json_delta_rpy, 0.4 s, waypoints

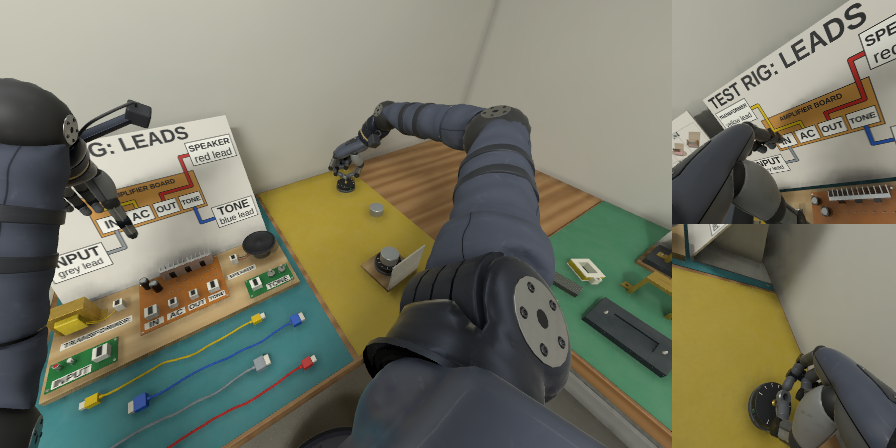R 506 -623 38, 0 0 -100, 91 42 0, 5, tips 17 32 106, 19 60 108, 6 44 68, -10 41 60, -22 40 54. L 604 -87 189, 0 0 -100, -100 0 0, 96, tips 15 12 123, 21 -106 124, 4 -106 125, -13 -107 122, -28 -104 102. Camera 102 -65 480, 45 -57 -68, -78 -62 0

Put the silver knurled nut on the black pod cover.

{"right": {"position": {"x": -1.4, "y": -2.5, "z": 0.3}, "rotation": {"roll": 0.0, "pitch": 0.0, "yaw": 0.4}, "grip": 0.02, "thumb": {"thumb_x": 0.0, "thumb_y": 1.0, "thumb_z": -0.9}, "index": {"index_x": 0.4, "index_y": -3.1, "index_z": -1.3}, "middle": {"middle_x": 0.0, "middle_y": 0.0, "middle_z": 0.1}, "ring": {"ring_x": -0.1, "ring_y": 0.0, "ring_z": 0.0}, "little": {"little_x": 0.2, "little_y": 0.0, "little_z": 0.1}}, "left": {"position": {"x": -0.1, "y": -0.1, "z": 0.0}}}
